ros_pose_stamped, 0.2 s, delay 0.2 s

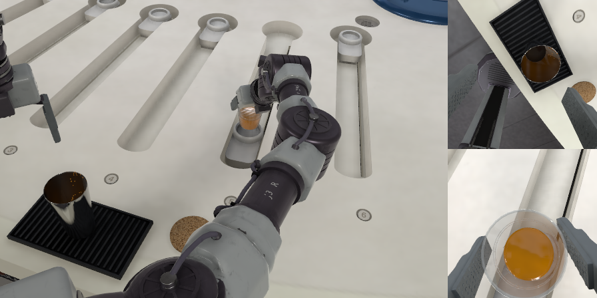R 675 -628 83, 63 -11 -77, -17 -98 0, 79. L 520 -85 286, 0 0 -100, 0 -100 0, 104. Camera -92 -175 797, 63 -31 -71, -42 -91 2
right_pose: {position: {x: 0.6750, y: -0.6284, z: 0.0833}, orientation: {x: 0.936, y: -0.082, z: 0.341, w: 0.029}}
right_gripper: {position: 0.0791}
left_pose: {position: {x: 0.5198, y: -0.0847, z: 0.2858}, orientation: {x: -1.000, y: 0.000, z: 0.001, w: 0.001}}
left_gripper: {position: 0.1040}

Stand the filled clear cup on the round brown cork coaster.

right_pose: {position: {x: 0.6312, y: -0.5792, z: 0.1216}, orientation: {x: 0.940, y: 0.000, z: 0.341, w: 0.001}}
right_gripper: {position: 0.0758}
left_pose: {position: {x: 0.5195, y: -0.0840, z: 0.2861}, orientation: {x: -1.000, y: 0.000, z: 0.000, w: 0.000}}
